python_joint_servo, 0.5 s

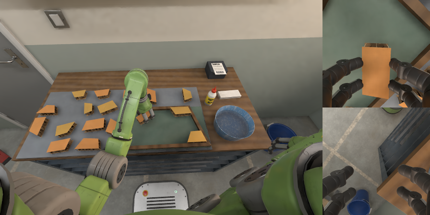R joints 66 -35 96 52 117 151 10, 229 -528 109, 0 1 -100, 75 66 0, 64, tips 18 -40 147, 18 40 147, -18 40 147, -18 -40 146. L joints -19 -17 75 61 71 -161 -53, 464 66 101, 2 -1 -100, 80 60 1, 35, tips 18 25 146, 18 -26 146, -18 -27 147, -18 26 147. Torso joints 751. Base. Head -3 56. Camera 103 -5 705, 56 -2 -83, -5 -100 0
right.servo_j([1.152, -0.609, 1.680, 0.916, 2.044, 2.643, 0.170])
right.gripper.move(0.064)
right.move_thumb(0.018, -0.040, 0.147)
right.move_index(0.018, 0.040, 0.147)
right.move_middle(-0.018, 0.040, 0.147)
right.move_ring(-0.018, -0.040, 0.146)
left.servo_j([-0.330, -0.291, 1.305, 1.058, 1.244, -2.807, -0.927])
left.gripper.move(0.035)
left.move_thumb(0.018, 0.025, 0.146)
left.move_index(0.018, -0.026, 0.146)
left.move_middle(-0.018, -0.027, 0.147)
left.move_ring(-0.018, 0.026, 0.147)
torso.move(0.751)
base.move(0.000, 0.000, 0.000)
head.move(-0.046, 0.980)

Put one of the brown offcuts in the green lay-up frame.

right.servo_j([1.150, -0.597, 1.653, 0.938, 2.033, 2.655, 0.162])
right.move_index(0.018, 0.039, 0.147)
right.move_middle(-0.018, 0.039, 0.147)
left.servo_j([-0.239, -0.869, 1.527, 1.402, 1.290, -2.857, -1.526])
left.gripper.move(0.020)
left.move_thumb(0.018, 0.016, 0.144)
left.move_index(0.018, -0.012, 0.143)
left.move_middle(-0.018, -0.011, 0.142)
left.move_ring(-0.018, 0.011, 0.142)
torso.move(0.753)
